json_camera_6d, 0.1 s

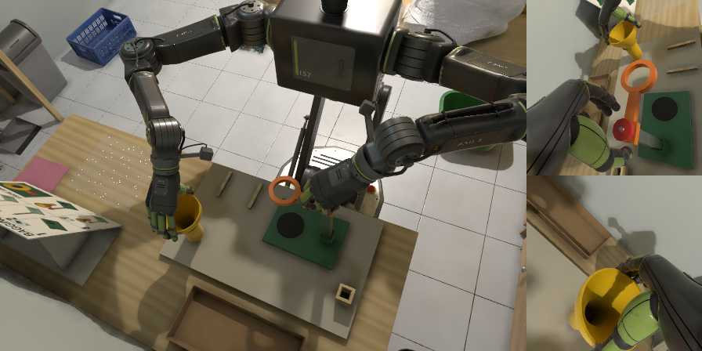R -205 99 909, 13 51 85, -25 84 -48, 96, tips 15 -20 120, 21 108 123, 4 104 125, -12 103 121, -28 102 103. L 137 51 759, 12 50 85, 98 -18 -3, 53, tips 15 -12 124, 23 -80 126, 7 -81 125, -10 -40 64, -21 -39 59. Base. Camera 947, -12 -51 -85
{"right": {"position": [-0.205, 0.099, 0.909], "rotation": [0.960, 0.152, -0.234, -0.249, 0.844, -0.475], "gripper": 0.096, "thumb": [0.015, -0.020, 0.120], "index": [0.021, 0.108, 0.123], "middle": [0.004, 0.104, 0.125], "ring": [-0.012, 0.103, 0.121], "little": [-0.028, 0.102, 0.103]}, "left": {"position": [0.137, 0.051, 0.759], "rotation": [-0.139, -0.844, 0.518, 0.983, -0.182, -0.033], "gripper": 0.053, "thumb": [0.015, -0.012, 0.124], "index": [0.023, -0.080, 0.126], "middle": [0.007, -0.081, 0.125], "ring": [-0.010, -0.040, 0.064], "little": [-0.021, -0.039, 0.059]}, "base": [0.000, 0.000, 0.000]}

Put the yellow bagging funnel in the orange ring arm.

{"right": {"position": [-0.206, 0.099, 0.909], "rotation": [0.960, 0.151, -0.235, -0.249, 0.843, -0.476], "gripper": 0.096, "thumb": [0.015, -0.018, 0.120], "index": [0.021, 0.108, 0.123], "middle": [0.004, 0.102, 0.125], "ring": [-0.012, 0.100, 0.122], "little": [-0.028, 0.100, 0.105]}, "left": {"position": [0.149, 0.040, 0.733], "rotation": [-0.187, -0.832, 0.523, 0.974, -0.225, -0.009], "gripper": 0.053, "thumb": [0.015, -0.012, 0.124], "index": [0.023, -0.080, 0.126], "middle": [0.007, -0.081, 0.125], "ring": [-0.010, -0.040, 0.066], "little": [-0.021, -0.039, 0.060]}, "base": [0.000, 0.000, 0.000]}
